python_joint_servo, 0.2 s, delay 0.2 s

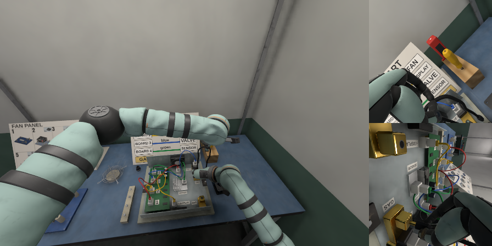R joints 21 16 -22 102 61 -65 -67, 504 -48 87, 74 10 -66, -13 99 1, 1, tips 12 29 104, 13 47 105, 5 37 53. L joints 103 20 -85 86 93 -99 130, 508 -75 248, 0 -1 -100, -99 -15 0, 0, tips 15 -32 91, 16 -46 92, 5 -37 53. Torso joints 296. Base. Camera 122 2 643, 82 3 -57, 3 -100 0
right.servo_j([0.369, 0.271, -0.390, 1.782, 1.058, -1.129, -1.176])
right.gripper.move(0.001)
right.move_thumb(0.012, 0.029, 0.104)
right.move_index(0.013, 0.047, 0.105)
right.move_middle(0.005, 0.037, 0.053)
left.servo_j([1.794, 0.357, -1.490, 1.494, 1.623, -1.730, 2.268])
left.gripper.move(0.000)
left.move_thumb(0.015, -0.032, 0.091)
left.move_index(0.016, -0.046, 0.092)
left.move_middle(0.005, -0.037, 0.053)
torso.move(0.296)
base.move(0.000, 0.000, 0.000)

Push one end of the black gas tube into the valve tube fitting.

right.servo_j([0.365, 0.274, -0.390, 1.774, 1.061, -1.120, -1.187])
right.gripper.move(0.000)
right.move_thumb(0.016, 0.053, 0.092)
right.move_index(0.019, 0.024, 0.093)
left.servo_j([1.793, 0.355, -1.490, 1.491, 1.623, -1.729, 2.265])
left.move_thumb(0.015, -0.039, 0.087)
left.move_index(0.017, -0.039, 0.088)
left.move_middle(0.005, -0.038, 0.053)
